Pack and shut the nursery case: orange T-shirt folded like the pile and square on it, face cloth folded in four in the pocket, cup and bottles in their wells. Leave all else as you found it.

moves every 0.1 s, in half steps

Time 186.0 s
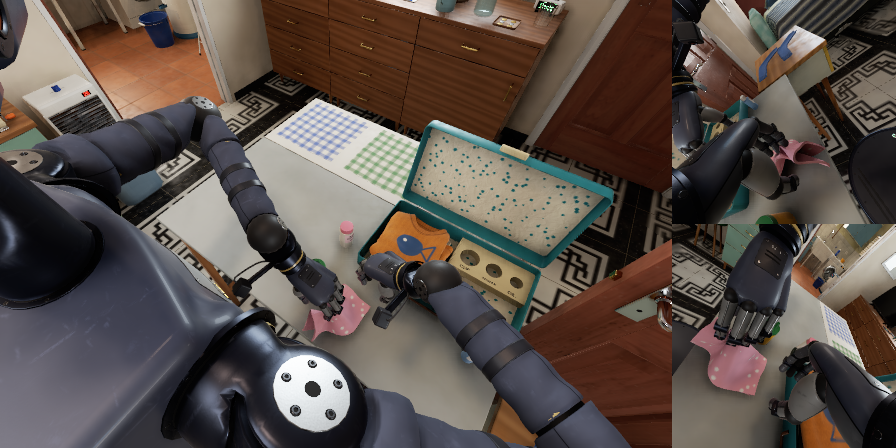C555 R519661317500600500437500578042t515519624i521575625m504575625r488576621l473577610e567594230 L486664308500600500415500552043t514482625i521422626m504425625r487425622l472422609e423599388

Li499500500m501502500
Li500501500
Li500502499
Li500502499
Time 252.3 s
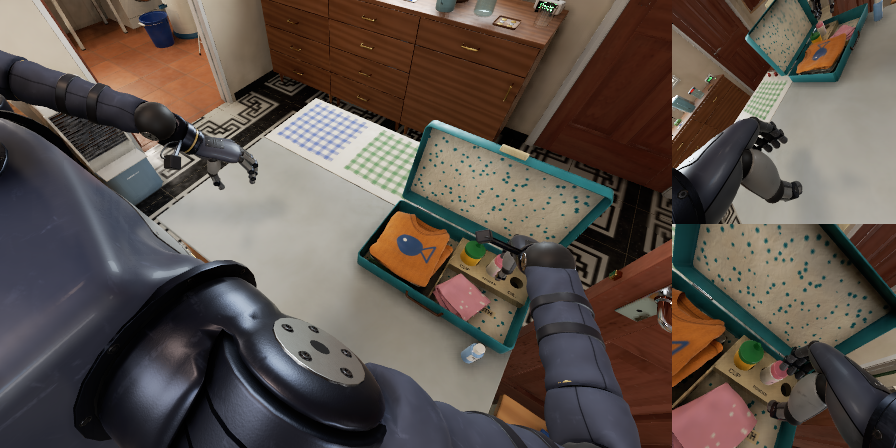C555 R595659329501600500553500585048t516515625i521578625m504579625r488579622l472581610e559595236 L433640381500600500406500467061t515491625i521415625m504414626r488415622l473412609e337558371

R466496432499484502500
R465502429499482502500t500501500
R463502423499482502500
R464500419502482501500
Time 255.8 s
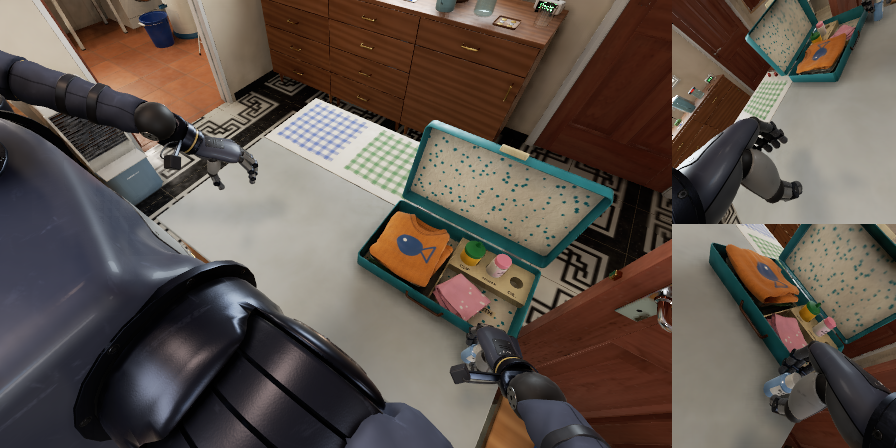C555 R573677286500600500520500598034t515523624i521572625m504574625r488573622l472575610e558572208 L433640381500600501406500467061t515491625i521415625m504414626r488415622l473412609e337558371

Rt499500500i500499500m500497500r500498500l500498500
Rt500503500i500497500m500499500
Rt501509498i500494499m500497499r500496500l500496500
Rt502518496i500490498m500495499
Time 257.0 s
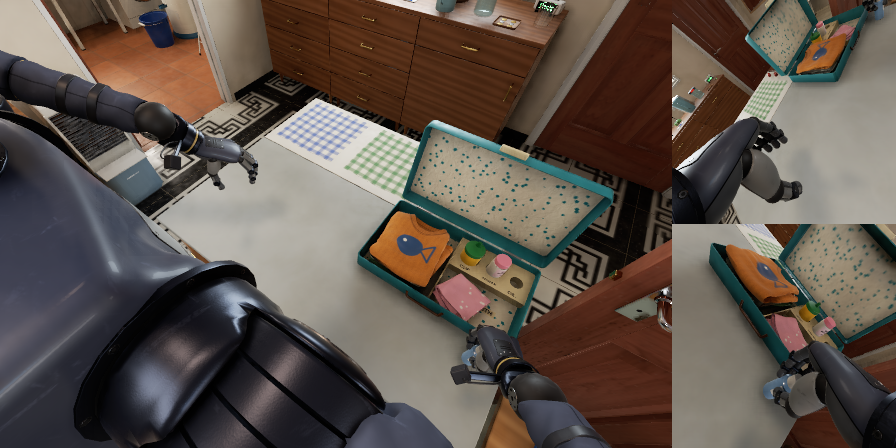C555 R573676286500600500520500598017t516535622i522563624m504571625r488564622l472567610e558571208 L433640381500600501406500467061t515491625i521415625m504414626r488415622l473412609e337558371

Rt502522492i499486496r500497500l501497500
Rt500517494i499493498m501485495r500494498l500497500
Rt500507498i500498500m500496500r500498498l500502500
Rt498482506i500509503m499506504r500504500
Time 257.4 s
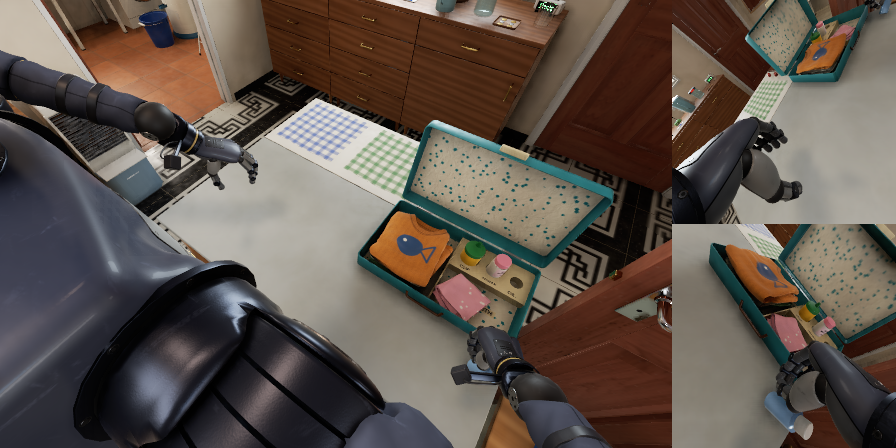C555 R573676286500600500520500598000t517547619i521556623m505558621r488560621l472564610e558571208 L433640381500600501406500467061t515491625i521415625m504414626r488415622l473412609e337558371

Rt498482505
hold
hold
hold
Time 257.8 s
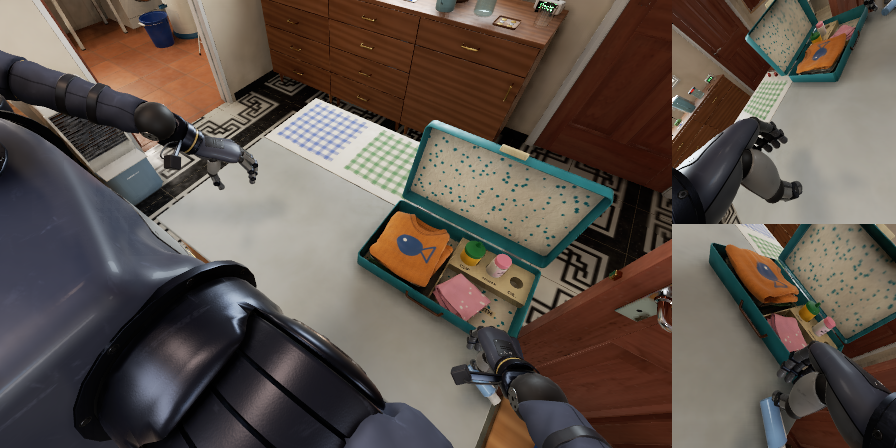C555 R573676286500600500520500598019t515530624i521564626m504564625r488565622l473567610e558571208 L433640381500600501406500467061t515491625i521415625m504414626r488415622l473412609e337558371

hold
hold
hold
hold
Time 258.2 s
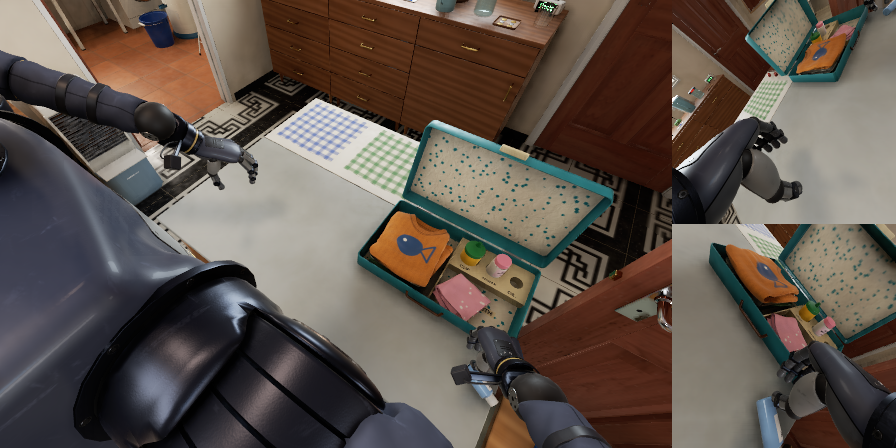C555 R573676286500600500520500598021t515529624i521565626m504564625r488565622l473567610e558571208 L433640381500600501406500467061t515491625i521415625m504414626r488415622l473412609e337558371

hold
R501484498t500497500i500503500m500504500r500503500l500504500
R502468497t500496500i500504500r500504500
R502462497t500494500i500506500m500506500r500506500l500506500
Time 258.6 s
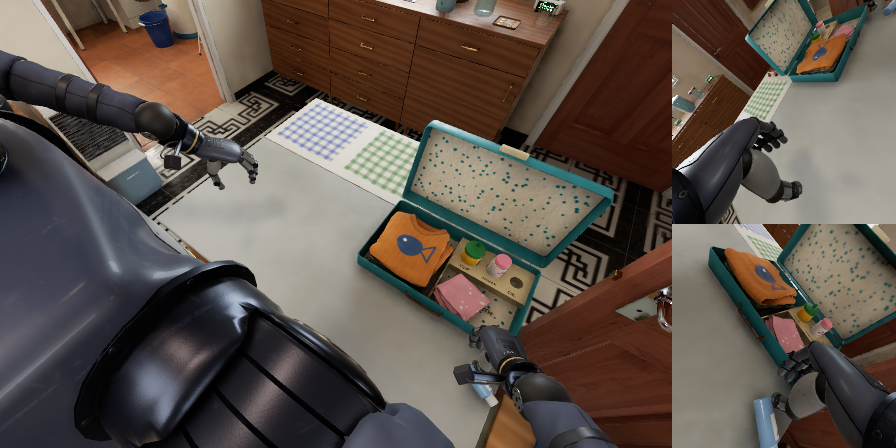C555 R573673285500600500520500598025t515527624i521567626m504567625r488568622l473570610e558568207 L433640381500600501406500467061t515491625i521415625m504414626r488415622l473412609e337558371

R501462498t500496500i500503500m500503500r500503500l500503500
R503462499t500494500i500506500m500506500r500506500l500506500
R503462499t500497500i500503500m500503500r500503500l500503500
R503462499t500493500i500507500m500507500r500507500l500507500
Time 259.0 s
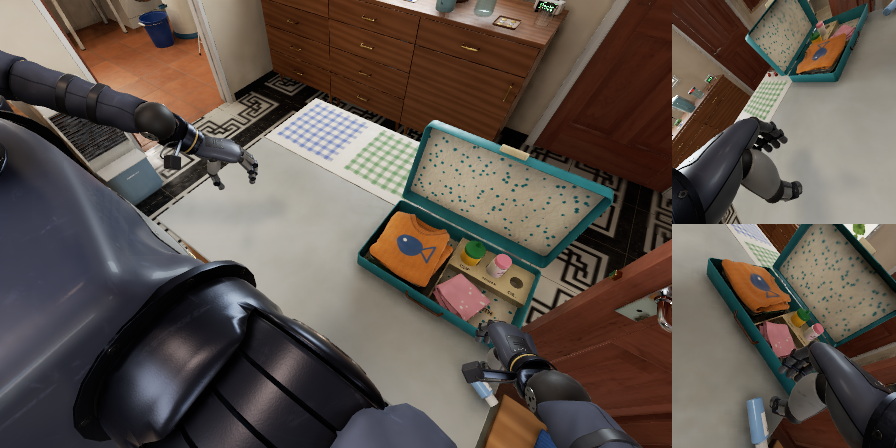C555 R574666285500600500520500598036t514521624i521572626m504573625r488573622l472575610e559560207 L433640381500600501406500467061t515491625i521415625m504414626r488415622l473412609e337558371

R502464501
R499478502
hold
hold
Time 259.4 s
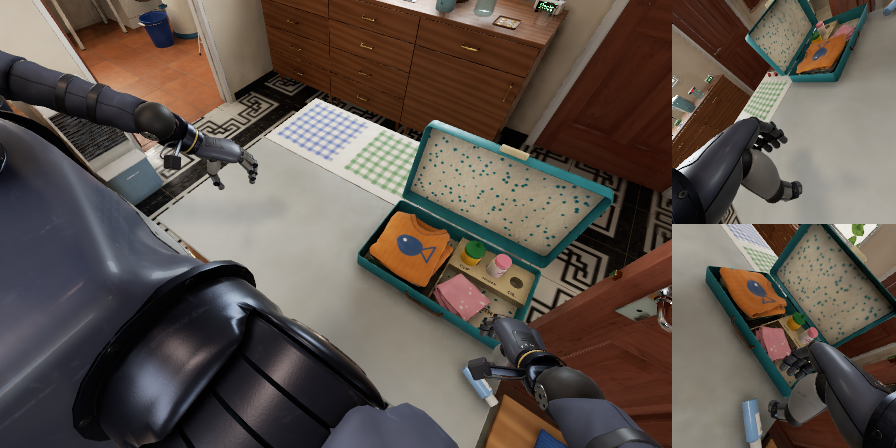C555 R574660285500600500520500598047t514516624i521578626m504578625r487579622l472581610e559556206 L433640381500600500406500467061t515491625i521415625m504414626r488415622l473412609e337558371

hold
R501500498 L500502500
R500498500e500500500 L500506500e502504501
R500498500e499500497 L500514500e500512500
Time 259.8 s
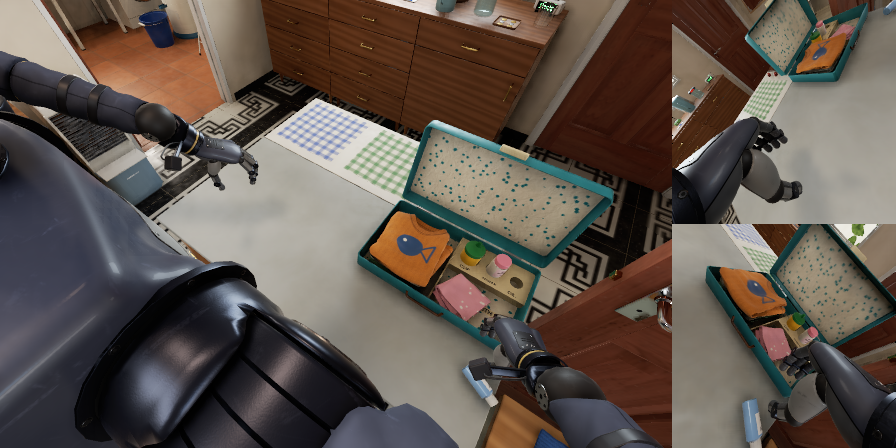C555 R574660285500600500520500598047t514516624i521578626m504578625r487579622l472581610e559556206 L433641381500600500406500467061t515491625i521415625m504414626r488415622l473412609e338558371

Re499502497 L500522500e500522500
Re499502497 L500528500e497528501
Re497502498 L500532500e498532499
Re497502498 L500534500e498536499
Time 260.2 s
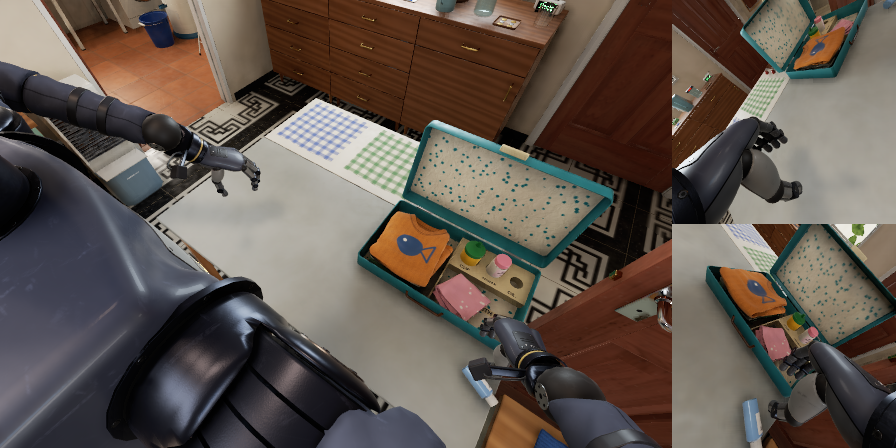C555 R574660285500600500520500598047t514516624i521578626m504578625r487579622l472581610e559557206 L433648381500600501406500467061t515491625i521415625m504414626r488415622l473412609e338564372

Re497500498 L500538500e498538499
Re496502500 L498540499e502536501
Re496502500 L498540499e500536500
Re495500501 L502536501e500536500
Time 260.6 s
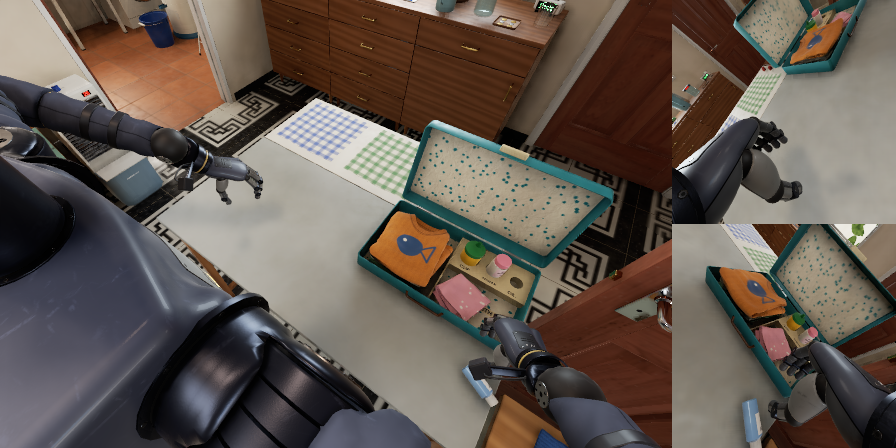C555 R574660285500600500520500598047t514516624i521578626m504578625r487579622l472581610e558557205 L433655381500600501406500467061t515491625i521415625m504414626r488415622l473412609e338572372

R500500500e495500501 L500534500e498536499
Re495502501 L500528500e497532498
Re495502501 L498522499e497524498
Re496502502 L500516500e498516499
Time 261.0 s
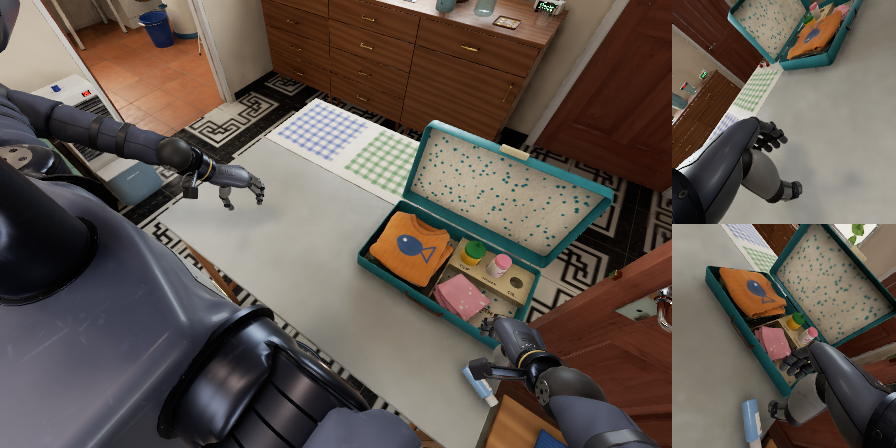C555 R574660285500600500520500598047t514516624i521578626m504578625r487579622l472581610e557557206 L433662381500600501406500467061t515491625i521415625m504414626r488415622l473412609e337579371

L500508500
R500502500
hold
hold
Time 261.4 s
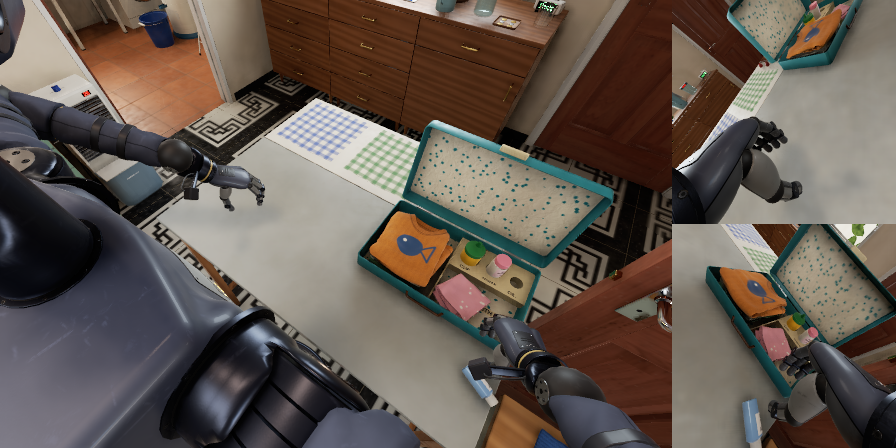C555 R574660285500600500520500598047t514516624i521578626m504578625r487579622l472581610e557557206 L433663381500600501406500467061t515491625i521415625m504414626r488415622l473412609e337580371

hold
hold
R506500501502500497500
R519498504505498491500
R535498507509494484500
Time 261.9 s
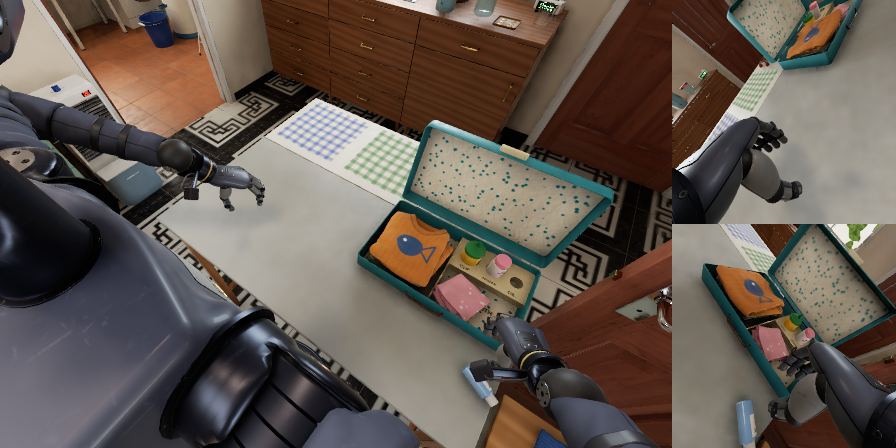C555 R577660286504600502519497598047t514516624i521578626m504578625r487579622l472581610e557558206 L433663381500600500406500467061t515491625i521415625m504414626r488415622l473412609e337580371

R552496509514490476500
R565494512519486467500
R573488514521482459500
R575486514522478455500e499530490
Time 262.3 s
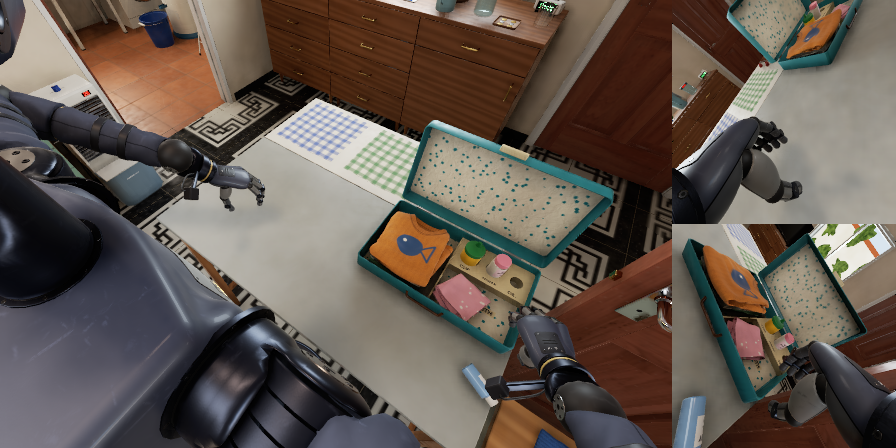C555 R592658289528594518504480598047t514516624i521578626m504578625r487579622l472581610e557562204 L433663381500600500406500467061t515491625i521415625m504414626r488415622l473412609e337580371

R575482514525472450500e501534494 L500500500
R566482513524464447500e504538498
R553482512521458443500e504540498
R534490508520452442500e507542504
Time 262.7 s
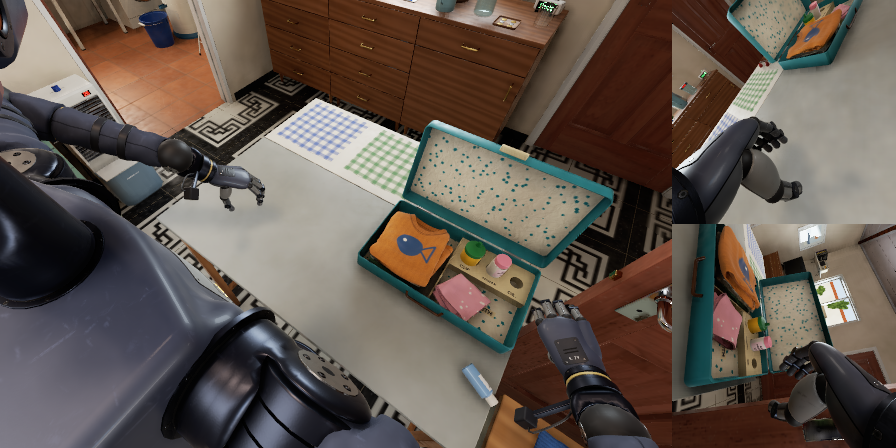C555 R605654293551575541472470591047t514516624i521578626m504578625r487579622l472581610e557569203 L433663381500600501406500467061t515491625i521415625m504414626r488415622l473412609e337580371

R515496506517444443500e509542508
R495508501512438447500e509542512
R477516496509434452500
R462528482503430458500
